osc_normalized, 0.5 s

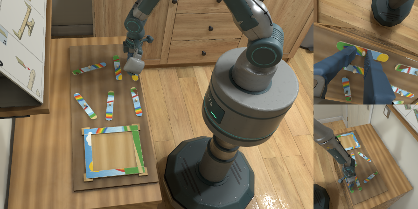R 426 -278 32, 0 0 -100, 13 99 0, 26. Camera 800 729 1143, -29 -55 -78, -94 34 10

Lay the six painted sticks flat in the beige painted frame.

[0.000, 0.004, -0.020, 0.000, 0.000, 0.000, 0.43]
